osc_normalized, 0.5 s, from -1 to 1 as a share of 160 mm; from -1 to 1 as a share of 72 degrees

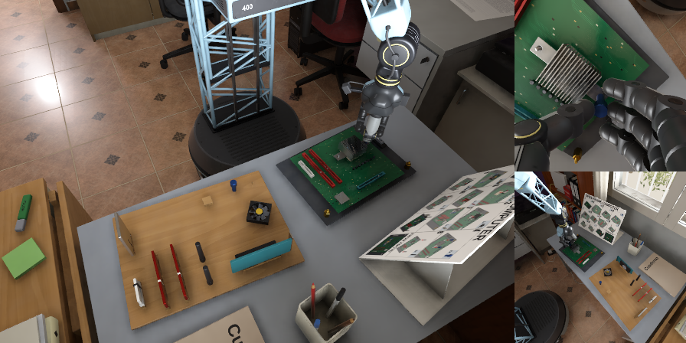R 662 90 822, 0 0 -100, -69 73 0, 13, tips 0 -19 175, 30 11 176, 0 18 178, -30 11 176. Camera 1146 -508 1552, -55 27 -79, 45 89 -1

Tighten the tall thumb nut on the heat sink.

[0.001, 0.003, 0.001, -0.003, 0.002, -0.585, 1.00, 0.000, 0.000, 0.000, 0.000, 0.000, 0.000, 0.000, -0.007, -0.001, 0.000, 0.000, 0.000]
